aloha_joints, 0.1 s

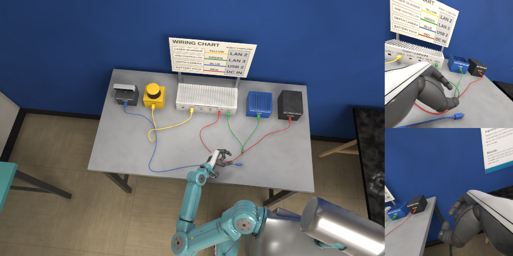R joints -11 66 10 119 97 -31 35, 449 -276 181, 15 85 -50, 99 -15 4, 8, tips 18 30 106, 18 64 108, 7 43 74. L joints -41 32 40 127 94 -40 20, 338 355 118, 38 -78 -50, -90 -43 -3, 12, tips 15 -28 124, 15 -66 126, 6 -43 74. Torso joints 339. Base. Camera -111 390 1434, 37 14 -92, 36 -93 1
[-0.712, 0.552, 0.699, 2.222, 1.633, -0.706, 0.342, 0.12, 0.015, -0.028, 0.124, 0.015, -0.066, 0.126, 0.006, -0.043, 0.074, -0.196, 1.149, 0.166, 2.083, 1.689, -0.534, 0.610, 0.09, 0.018, 0.030, 0.106, 0.018, 0.064, 0.108, 0.007, 0.043, 0.074, 0.339, 0.000, 0.000, 0.000]

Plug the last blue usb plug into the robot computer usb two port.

[-0.705, 0.544, 0.682, 2.210, 1.633, -0.702, 0.322, 0.13, 0.014, -0.028, 0.124, 0.015, -0.067, 0.125, 0.006, -0.043, 0.074, -0.197, 1.149, 0.166, 2.083, 1.688, -0.533, 0.610, 0.09, 0.018, 0.030, 0.106, 0.018, 0.064, 0.108, 0.007, 0.043, 0.074, 0.339, 0.000, 0.000, 0.000]
